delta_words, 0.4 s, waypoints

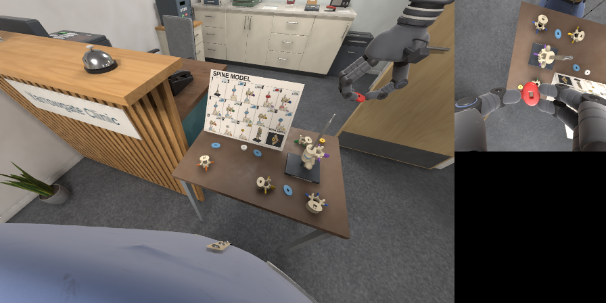R 404 261 425, 0 100 0, -98 0 19, 28, tips 0 -27 159, 15 23 160, -15 24 160. Base. Camera 575, 0 78 63, 100 1 0

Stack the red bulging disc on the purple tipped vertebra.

R left 50 up 10 near 30 cw 13 tipright 1 close 14t500504498i500499500m500498499 B500500500
